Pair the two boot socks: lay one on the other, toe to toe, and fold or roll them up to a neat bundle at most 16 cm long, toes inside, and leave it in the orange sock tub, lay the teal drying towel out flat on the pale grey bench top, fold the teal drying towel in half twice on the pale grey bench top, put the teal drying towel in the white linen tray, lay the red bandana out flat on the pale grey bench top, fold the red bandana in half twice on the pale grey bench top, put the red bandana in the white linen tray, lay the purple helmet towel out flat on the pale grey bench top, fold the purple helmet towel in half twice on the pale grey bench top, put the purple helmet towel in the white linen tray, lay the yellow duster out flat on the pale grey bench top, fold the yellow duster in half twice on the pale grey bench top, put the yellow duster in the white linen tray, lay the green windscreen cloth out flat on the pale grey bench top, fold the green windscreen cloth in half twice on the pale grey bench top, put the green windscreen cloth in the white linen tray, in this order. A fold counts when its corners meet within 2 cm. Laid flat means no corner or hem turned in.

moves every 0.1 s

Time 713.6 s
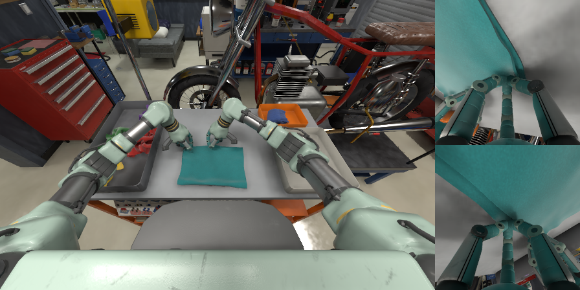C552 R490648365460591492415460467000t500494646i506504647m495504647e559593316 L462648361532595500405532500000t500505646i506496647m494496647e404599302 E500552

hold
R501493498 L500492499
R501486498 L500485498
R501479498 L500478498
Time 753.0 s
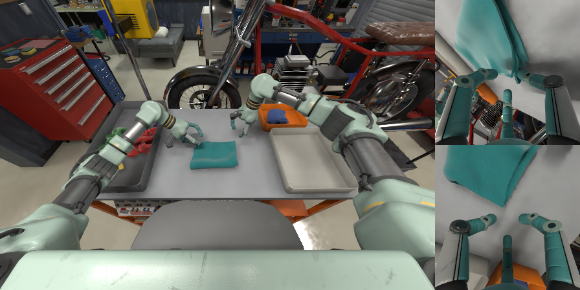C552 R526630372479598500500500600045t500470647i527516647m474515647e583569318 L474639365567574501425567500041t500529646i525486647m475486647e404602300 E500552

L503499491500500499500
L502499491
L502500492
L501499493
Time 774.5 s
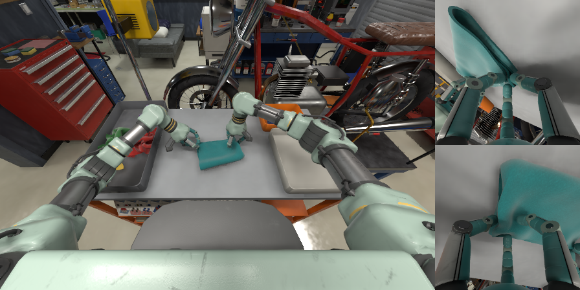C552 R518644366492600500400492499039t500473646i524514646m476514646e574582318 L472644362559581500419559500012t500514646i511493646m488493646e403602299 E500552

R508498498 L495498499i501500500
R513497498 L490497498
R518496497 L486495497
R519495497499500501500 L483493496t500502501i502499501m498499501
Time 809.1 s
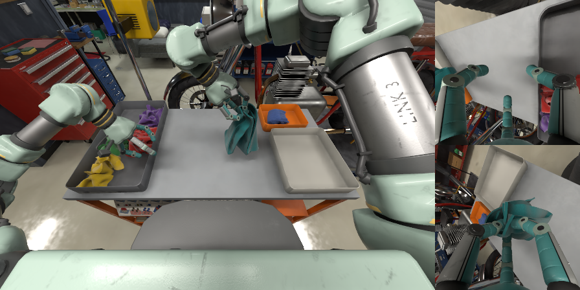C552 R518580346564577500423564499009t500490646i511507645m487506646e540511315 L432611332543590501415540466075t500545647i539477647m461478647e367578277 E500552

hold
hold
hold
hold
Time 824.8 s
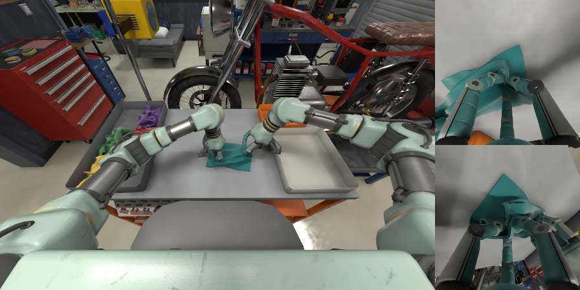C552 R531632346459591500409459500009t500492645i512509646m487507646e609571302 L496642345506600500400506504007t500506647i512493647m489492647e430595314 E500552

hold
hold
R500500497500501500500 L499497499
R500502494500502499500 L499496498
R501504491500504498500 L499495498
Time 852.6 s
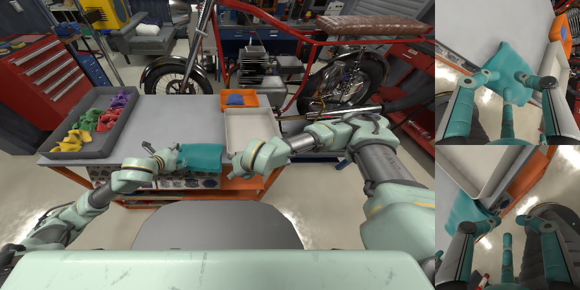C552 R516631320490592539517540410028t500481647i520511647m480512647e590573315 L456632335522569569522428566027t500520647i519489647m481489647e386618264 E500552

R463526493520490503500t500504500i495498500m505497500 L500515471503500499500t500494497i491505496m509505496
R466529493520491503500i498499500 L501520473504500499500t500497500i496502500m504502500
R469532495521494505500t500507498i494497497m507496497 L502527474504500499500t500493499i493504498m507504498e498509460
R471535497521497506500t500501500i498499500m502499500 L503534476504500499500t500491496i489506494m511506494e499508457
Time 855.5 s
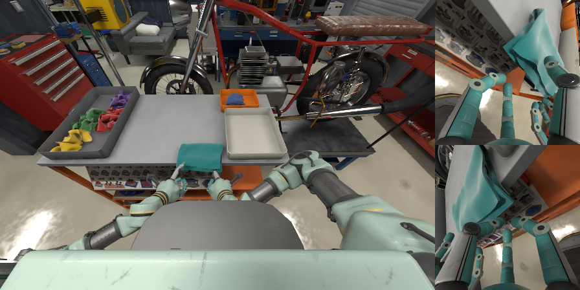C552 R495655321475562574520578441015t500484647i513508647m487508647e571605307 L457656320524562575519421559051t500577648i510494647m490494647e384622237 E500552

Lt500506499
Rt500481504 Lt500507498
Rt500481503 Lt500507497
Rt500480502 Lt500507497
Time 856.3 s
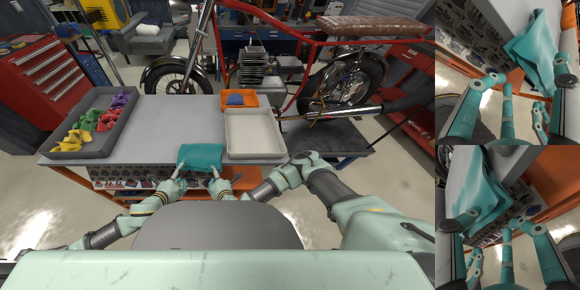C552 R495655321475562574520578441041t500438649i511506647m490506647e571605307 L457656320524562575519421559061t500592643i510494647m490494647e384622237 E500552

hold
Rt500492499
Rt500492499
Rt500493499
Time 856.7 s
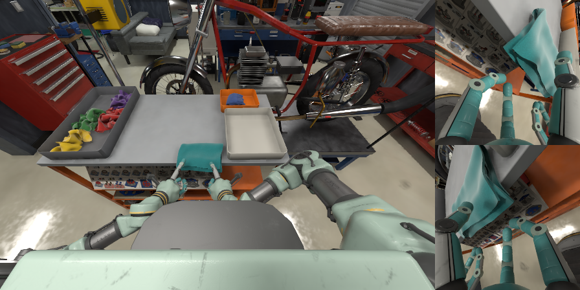C552 R495655321475562574520578441050t500426648i511506647m490506647e571605307 L457656320524562575519421559062t500594642i510494647m490494647e384622237 E500552

Rt500493499
Rt500494499
R500501500t500494498 L502501500t500499500
R499504503t500493498 L503504503
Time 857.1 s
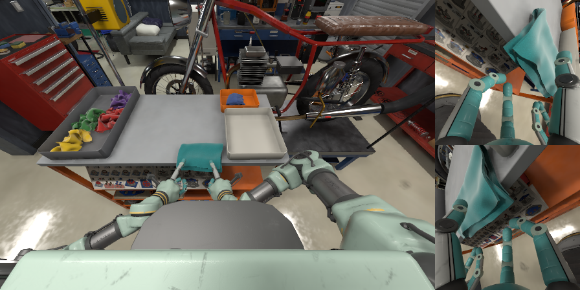C552 R495655321475562574520578441055t500418646i511506647m490506647e571605307 L457656320524562575519421559062t500593642i510494647m490494647e384622237 E500552

R497507508t500494498 L505507509
R496510514t500495498 L505509515
R495510519t500494498 L505508520
R497507522t500495498 L504506522
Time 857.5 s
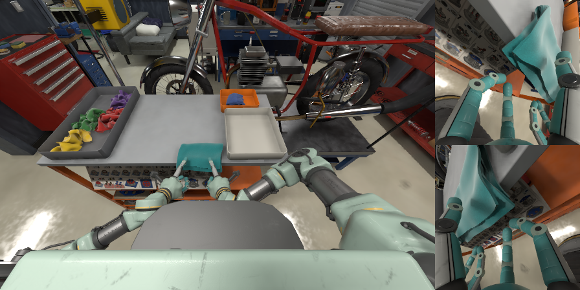C552 R493659326475562575520579441060t500410643i511506647m490506647e570604308 L459659325524562575519422559061t500593642i510494647m490494647e387624240 E500552

R498502523t500496498 L503502524
R500499523 L502499524
R501494521 L500494522
R501488516 L499488516
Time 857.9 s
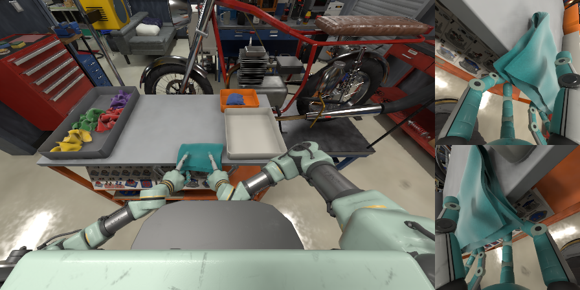C552 R493659334475562574520579441062t500407642i511506647m490506647e569599311 L459659333524562575519422559061t500593642i510494647m490494647e388624247 E500552

R501481510 L499481509
R500476504 L500476504
R500474502 L501474502
R500473503 L501474502
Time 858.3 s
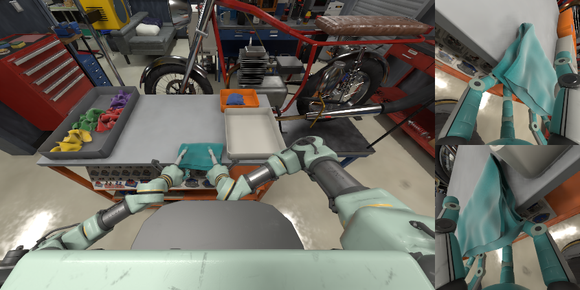C552 R493652336475562574520578441062t500407642i511506647m490506647e570595313 L459652335524562575519421559061t500593642i510494647m490494647e387623250 E500552

R501478505 L501479504
R501485508 L501486507
R501493507 L500493508
hold
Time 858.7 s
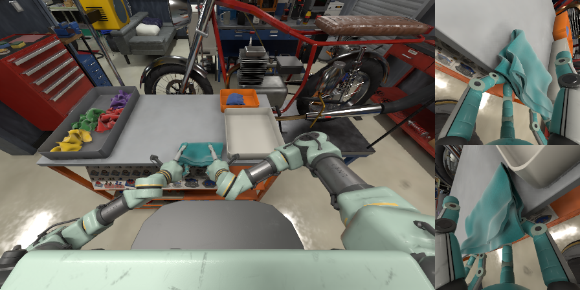C552 R493647338475562574520578441062t500407642i510506647m490506647e571591315 L459648337524562575519422559061t500593642i510494647m490494647e387622254 E500552

R501499502
Re498496502
hold
hold
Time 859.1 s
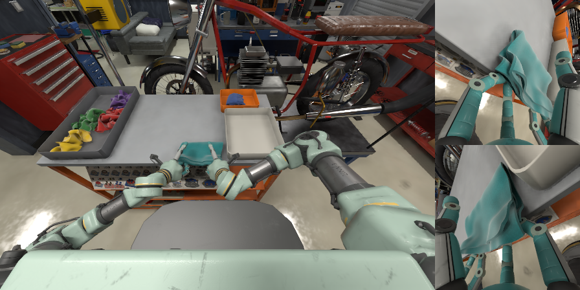C552 R493648339475562575520579441062t500407642i510506647m490506647e571591315 L458648338524562575519421559061t500593642i510494647m490494647e387622254 E500552

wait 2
Lt500491503
Lt500478509
Lt500477509
Lt500474506
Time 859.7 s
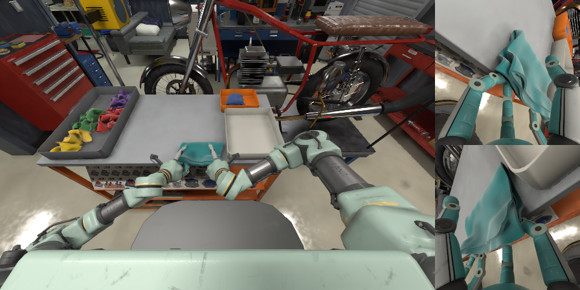C552 R493648339475562574520579441062t500407642i510506647m490506647e571590315 L458648338524562575519421559049t500575650i510494647m490494647e387622254 E500552

Lt500473504
Lt500473502
Lt500473499
Lt500474496
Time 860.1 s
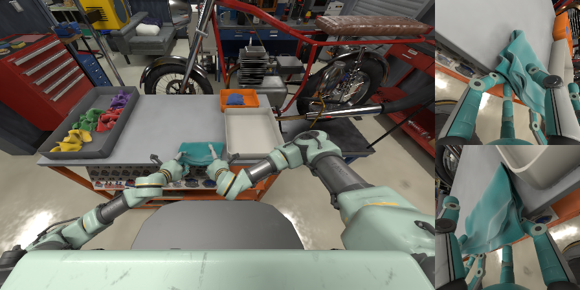C552 R493648339475562574520579441062t500407642i510506647m490506647e571590315 L458648338524562575519421559030t500546653i510494647m490494647e387622254 E500552

L501498499t500474494
Lt500475491
Lt500476489
Lt500478489
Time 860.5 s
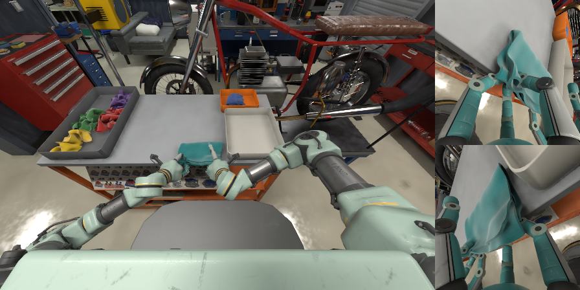C552 R493648339475562574520578441062t500407642i510506647m490506647e571590315 L459648338524562575519421559013t500518647i510491647m490493647e387622254 E500552

Lt500480490
L501499499t500481490
Rt500510503 Lt500481490
Rt500519508 Lt500481490
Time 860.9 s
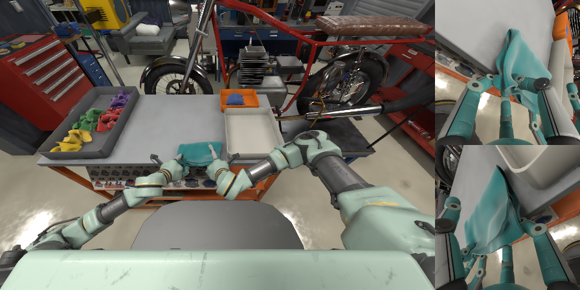C552 R493648339475562574520578441058t500413644i510506647m490506647e571590316 L459648338524562575519422559013t500513646i510487648m490489647e387622254 E500552

Rt500523508 Lt500481489
Rt500525506 Lt500481489
Rt500527504 Lt500481489
Rt500527501
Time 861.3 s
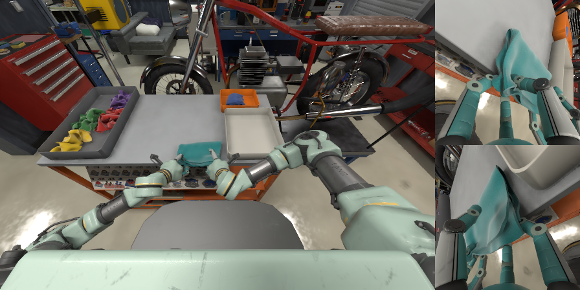C552 R493648339475562574520578441040t500440652i510506647m490506647e571590316 L459648338524562575519422559013t500512646i510487648m490488647e387622254 E500552

Rt500527499 Lt500481489
Rt500526496
Rt500525494
Rt500524491
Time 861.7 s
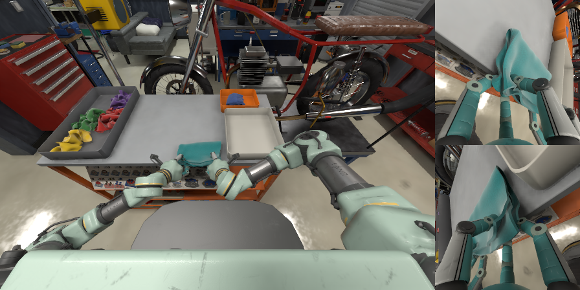C552 R493648339475562574520578441016t500477648i510506647m490506647e571590316 L459648338524562575519422559013t500511646i510486648m490488647e387622254 E500552

Rt500521491 Lt500481488
Rt500519492
Rt500517492
Rt500517492
Rt500517492
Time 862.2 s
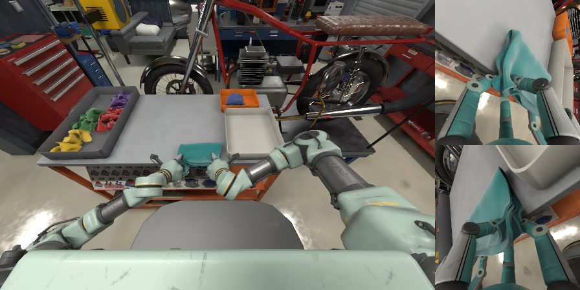C552 R493648339475562574520578441013t500486645i510510647m490510647e571590316 L459648338524562575519422559013t500511645i510486648m490488647e387622254 E500552

Rt500517491
Rt500518491
Rt500518490
Rt500518490
Rt500519489
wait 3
R501494500 L501495500
R500489502499500500500 L500490502499500501500
R501482504498500499500 L500483505e503498512
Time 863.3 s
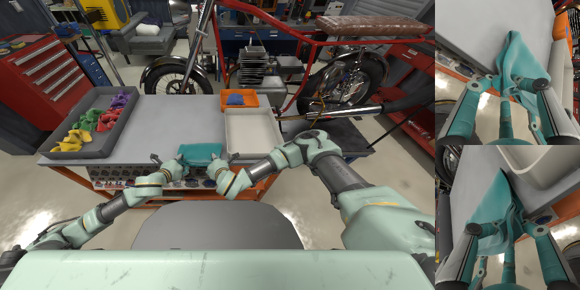C552 R493647339475562574520578441013t500489645i510513647m490512647e571590316 L459647338524562574519422559013t500511645i510486648m490488648e387621255 E500552

R501478506497500499500t500519489 L500478507498500501500
R501475508497501499500 L501475509497500501500
R501474509496501499500 L501474509496500501500
R501474509496500499500t500519488 L501473510495500502500
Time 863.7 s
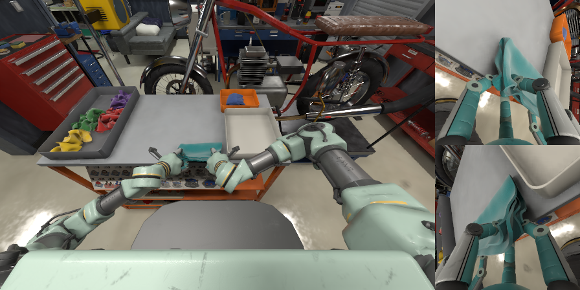C552 R493640341476565572520576438013t500490645i510514647m490513648e571583318 L459641341523565572520424562013t500511645i510486648m490488648e388620261 E500552

R501474509495500499500 L500474509495500502500
R501478508496500499500 L500477508496500502500
R501483506497500499500 L501482505497500501500
R501489503 L501488503
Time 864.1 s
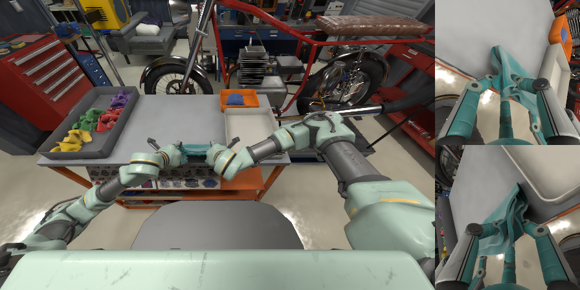C552 R493633344477569569521572434013t500490645i510514648m490513648e572576320 L458634343522569569522428566013t500510645i510486648m490487648e389617269 E500552

hold
hold
hold
L501498499
hold
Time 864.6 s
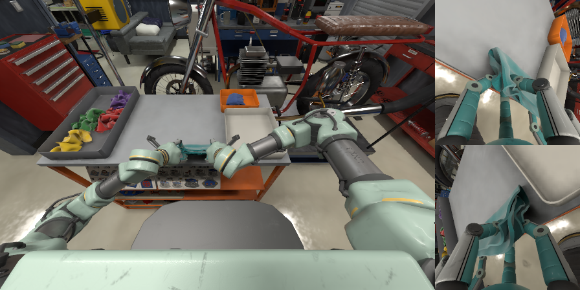C552 R493632345477570568522572434013t500490645i510514648m490513648e572574321 L459632344522570568522428566013t500510645i510486648m490487648e389616271 E500552

R501495501500500500500 L501495501
R501489504 L500489505499500500500
R501480510499500499500t500519488 L500480510499500501500e505493519
R502472516498500499500 L501471516498500501500
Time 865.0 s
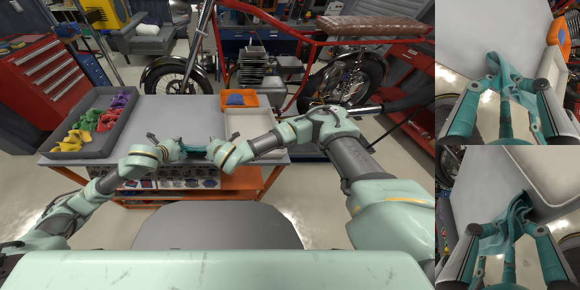C552 R493628347478570567522571433013t500491645i510514648m490513648e572572322 L458629346522570568522429567013t500510645i510486648m490487648e389615273 E500552

R503466521498500499500 L502466520498500501500
R504463523497500499500 L503463524497500501500
R506463524497500499500 L505463526497500501500
R508464526497500499500 L507464528497500501500
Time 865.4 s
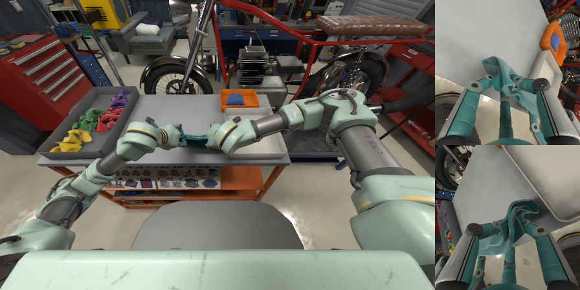C552 R494617354479573565523568431013t500491645i510514648m490514648e574561323 L459618354521573565523431569014t500510645i510485648m490487648e392609285 E500552

R511467528497500499500 L510467529497500501500e519478539
R514470530 L513470531
R517474532 L517474531
R521477532 L520477531
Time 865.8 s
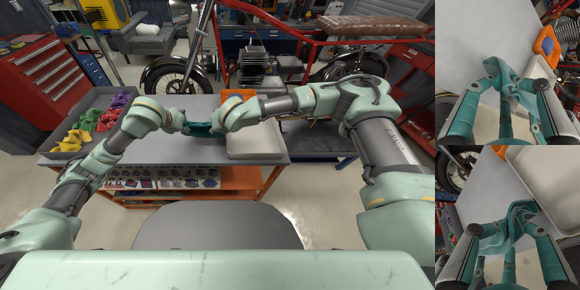C552 R498608365479575563524567429013t500491645i510514648m490514648e578552322 L464609364521574563523433571014t500510645i510485648m490487648e398602297 E500552

R525479532t500519488 L524480530
R529482530 L527482529
R531484529 L530483528
R533486528 L532484527e539490525
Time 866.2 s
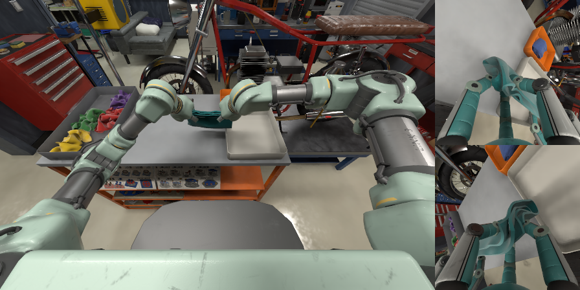C552 R505603373479575563524566429013t500491645i510515648m490514648e585548319 L471604373521575563523433571014t500510645i510485648m490487648e407597306 E500552

R534488528 L533486527e540491523
R534490527 L533489526e541491520
R534492526 L534492526
R534493526 L534494526
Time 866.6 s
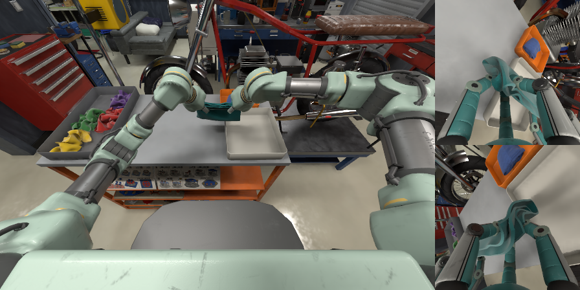C552 R517600384479575563524567429013t500491645i510515648m490514648e592548316 L483600383521575563523434571014t500510645i510485648m490487648e419594312 E500552

R534495526 L535497526
R535497526 L535499526
R535498526502500501500 L534499526502499500500
R535499524 L534499525
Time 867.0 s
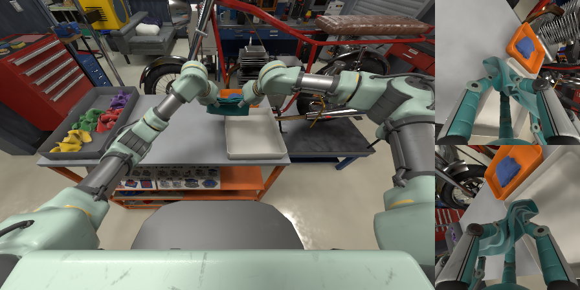C552 R528600393478574564523567430013t500491645i510515648m490514648e597548313 L494600392520574564523433571014t500510645i510485648m490487648e431590317 E500552

R535499523 L534499524503500499500
R535499522502501500500 L534500524
R535499523502501500500 L534501523503500499500
R536501523 L535502523
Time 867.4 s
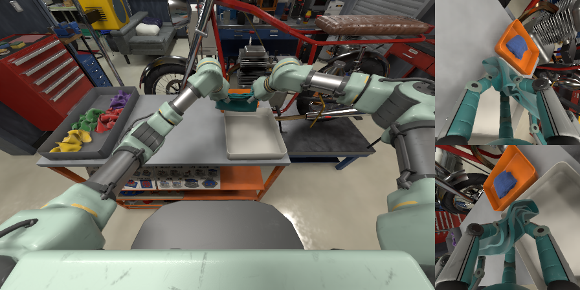C552 R540600401479573565523568430013t500491645i510515648m490514648e601550311 L506600400521573565523432570014t500510645i510485648m490487648e442586320 E500552

R536502523502500501500 L535503523
R537503522502500501500 L535503523503500500500
R536506522503500501500 L534507522503500499500
R534510521 L533511520
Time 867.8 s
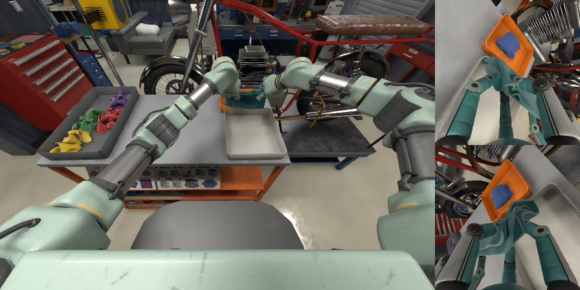C552 R550601407478572566522569432013t500491645i510515648m490514648e603553309 L516602407521572566523431569014t500510645i510485648m490487648e455579321 E500552

R529518518503500500500 L528519517503500499500
R522527514 L522526513
R515535508502500500500 L515535508503500499500
R509538504502500500500 L510539502503500499500
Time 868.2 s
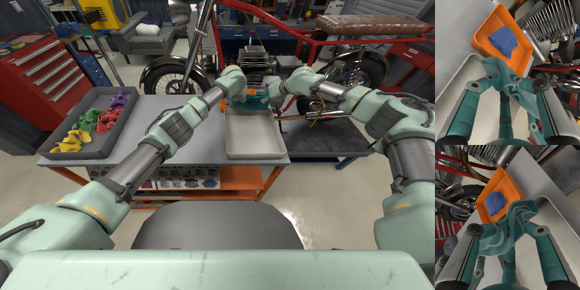C552 R559611413477571567522571433013t500491645i510515648m490514648e602559309 L525611413522571568522429567014t500510645i510485648m490487648e465576320 E500552

R505538496503500501500 L506541495503500499500
R501537487503500501500 L502540486503500499500
R500535478504500501500 L500537478504500499500
R499533472504500501500 L498536472504500499500
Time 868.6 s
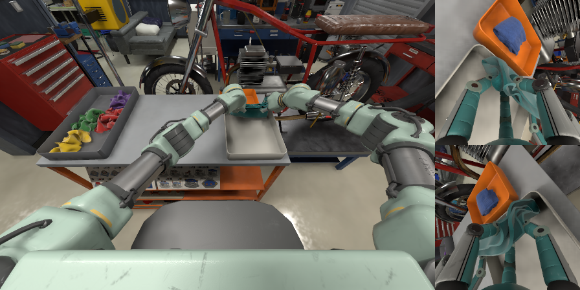C552 R561624410477568569521573435013t500491645i510515648m490514648e604566307 L527624409522568570521427565014t500510645i510485648m490487648e465585317 E500552

R498532469504500501500 L498534468504500499500
R498531468503500501500 L498532467503500499500
R498528471503500501500 L498527470503500499500
R498522476 L498521475
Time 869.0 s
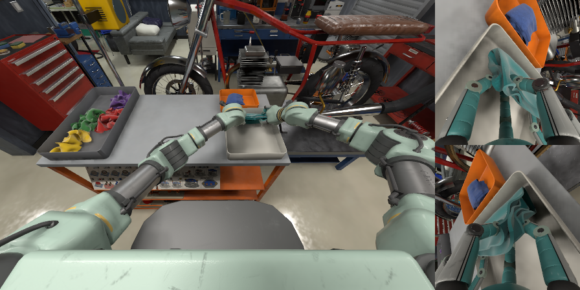C552 R560634401476565572521576438013t500491645i510515648m490514648e609574301 L526635400523565572521424562014t500510645i510485648m490487648e459598312 E500552

R499515482502500501500 L498514483502500499500
hold
hold
hold
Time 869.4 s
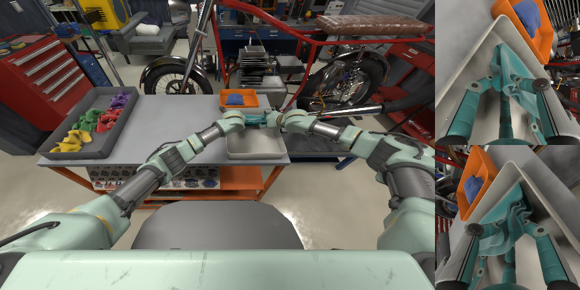C552 R560637398476564572520576439013t500491645i510515648m490514648e611578298 L526638397523564573520423561014t500510645i510485648m490487648e457602310 E500552

hold
hold
hold
R498498498 L498498498
R497497498 L497497498
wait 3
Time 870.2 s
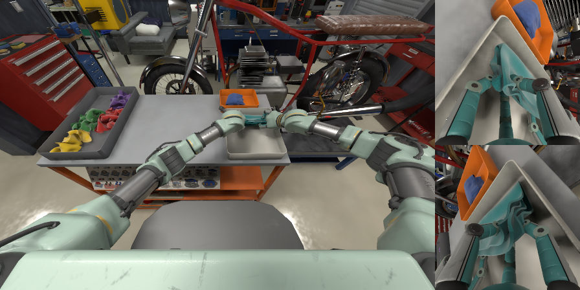C552 R560637398476565572520576439013t500491645i510515648m490514648e611578298 L526638397523564573520424561014t500510645i510485648m490487648e457602310 E500552

hold
R499501496 L499501495
R499505492 L499504492
R500509486 L499509487
R500512482 L499511484
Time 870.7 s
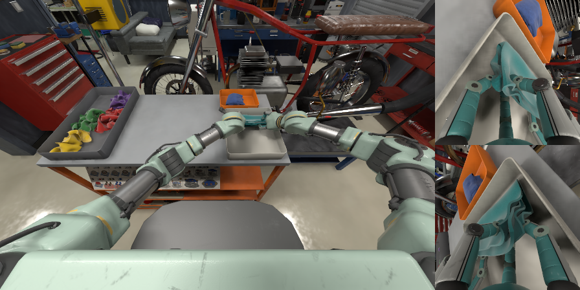C552 R560638396476565572520576439013t500491645i510515648m490514648e612579297 L526639395523564573520424561014t500510645i510485648m490487648e456604309 E500552

R500513480 L499513481
R500514480 L499514481
R499511483 L499511484
R499508487 L499508487
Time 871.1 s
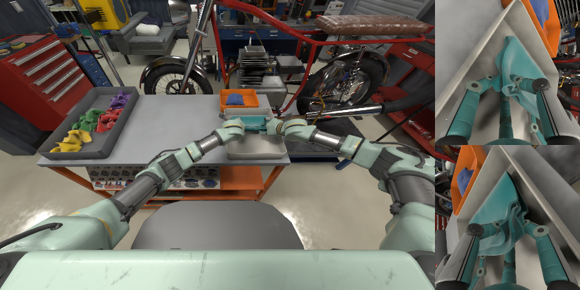C552 R560643391476564572520576439013t500491645i510515648m490514648e614583293 L526644390523564573520424561014t500510645i510485648m490487648e454608306 E500552

R499504492 L499503492
hold
R499499497
hold
hold
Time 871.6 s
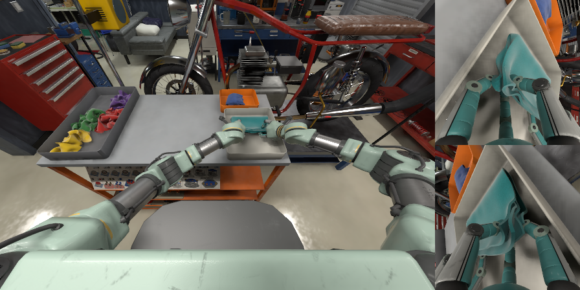C552 R560645389476564573520576439013t500491645i510515648m490514648e614584292 L526645388523564573520424561014t500510645i510485648m490487648e454610305 E500552

hold
R499501496 L499501496e502504497
R499503494 L498503493
hold
hold
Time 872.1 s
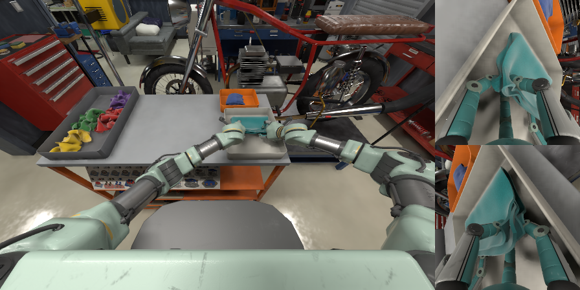C552 R560645388476564573520576439014t500491645i510515648m490514648e615585291 L526646387523564573520423561014t500510645i510485648m490487648e454611304 E500552

R499499497
hold
hold
L499499498
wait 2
L499499498
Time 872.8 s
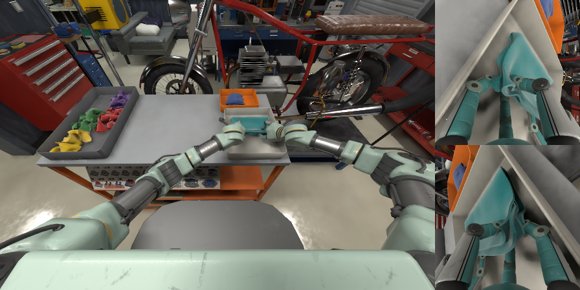C552 R560645387476564573520577439014t500491645i510515648m490514648e615585291 L526646387523564573520423561014t500510645i510485648m490487648e454611304 E500552

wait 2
Rt500491500
Rt500488502 Lt500482489
Rt500484504
R499498499t500481504
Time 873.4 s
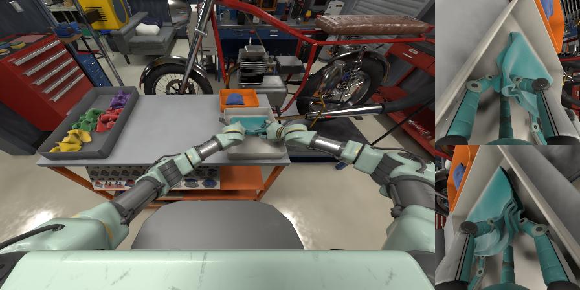C552 R560646387476564573520577439016t500479647i511508647m489508647e615585291 L526646387523564573520423561014t500510645i510485648m490487648e454611303 E500552

Rt500482503
Rt500484501
Rt500485500
Rt500485499
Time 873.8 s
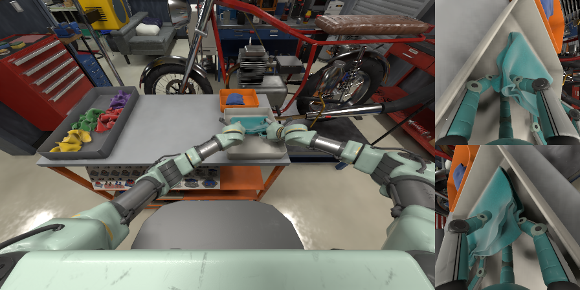C552 R560645387476564573520577439028t500458650i511506647m489506647e615585291 L526646387523564573520423561014t500510645i510485648m490487648e454611303 E500552

Rt500485499
Rt500486498
Rt500488498
hold
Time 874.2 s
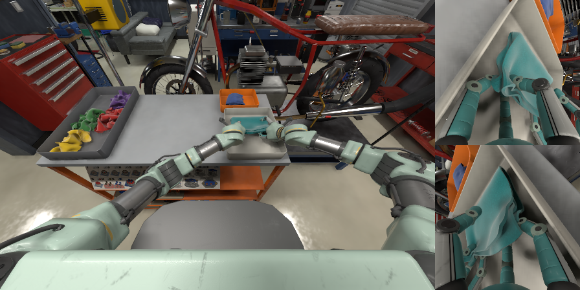C552 R560645387476564573520577439039t500442648i511506647m489506647e615585291 L526646387523564573520423561014t500510645i510485648m490487648e454611303 E500552

hold
Rt500499499 Lt500499498
Lt500510501
Lt500516505
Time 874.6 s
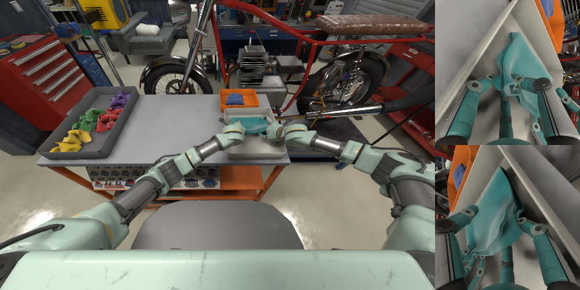C552 R560645387476564573520577439043t500437647i511506647m489506647e615585291 L526646387523564573520423561015t500515646i511488648m490489648e454611303 E500552

Lt500518504
Lt500518503
Lt500515501
Lt500515500
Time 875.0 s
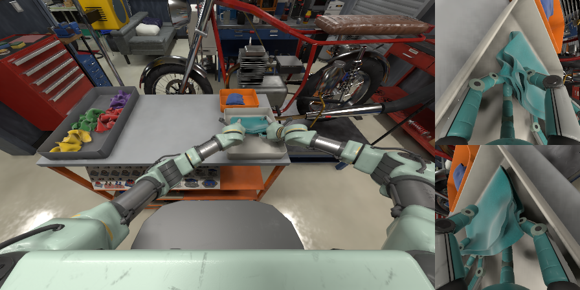C552 R560645387476564573520577439043t500437646i511506647m489506647e615585291 L526646387523564573520423561023t500534650i510494647m489494647e454611303 E500552

Lt500514499
Lt500514499
Lt500514498
Lt500514498
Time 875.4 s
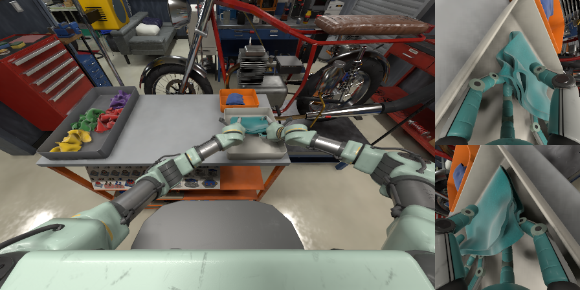C552 R560645387476564573520577439043t500437646i511506647m489506647e615585291 L526646387523564573520423561036t500554649i510494647m489494647e454611303 E500552

Lt500510498
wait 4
L499498499
hold
L499498500
